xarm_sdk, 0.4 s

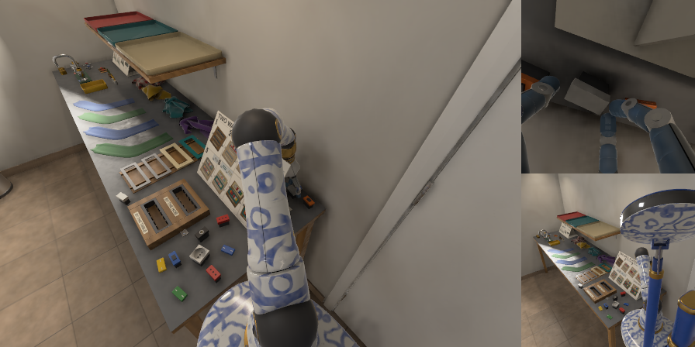R 430 -394 45, -3 -18 -98, 98 -19 1, 40, tips 0 -65 147, 9 5 146, -8 5 146. Base. Head -39 45. Camera 4 100 742, 55 -44 -70, -63 -78 0
arm.set_servo_cartesian([430.5, -394.2, 44.6, 179.6, 10.3, 79.3])
arm.set_gripper_position(241)
arm.move_thumb(0.0, -64.7, 146.8)
arm.move_index(8.6, 5.0, 146.5)
arm.move_middle(-8.5, 5.0, 146.4)
base.move(0.0, 0.0, 0.0)
head.move(-38.8, 44.8)

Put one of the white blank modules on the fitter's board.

arm.set_servo_cartesian([428.0, -394.1, 38.0, 179.4, 10.3, 79.2])
arm.set_gripper_position(240)
arm.move_thumb(0.0, -65.0, 146.8)
arm.move_index(8.3, 4.9, 146.3)
arm.move_middle(-8.3, 4.9, 146.3)
base.move(0.2, 0.1, 0.0)
